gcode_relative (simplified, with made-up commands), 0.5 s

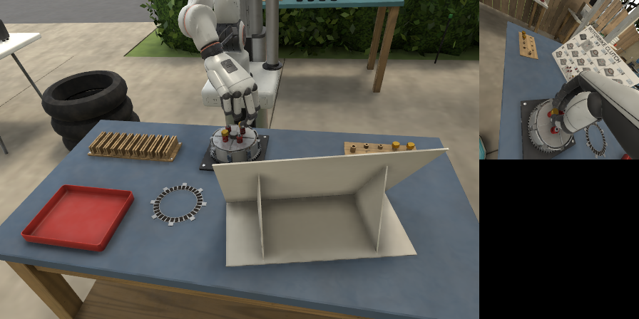R 504 129 120, -1 -1 -100, 62 79 -1, 20, tips 21 46 177, 34 87 178, 9 87 177, -14 57 93, -31 56 84. Base. Camera 1304 316 636, -75 -19 -64, -19 98 -7

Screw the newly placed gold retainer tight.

G91 G1 X1.7 Y-0.8 Z-3.5 A0.4 B-0.2 C49.3 S19.5
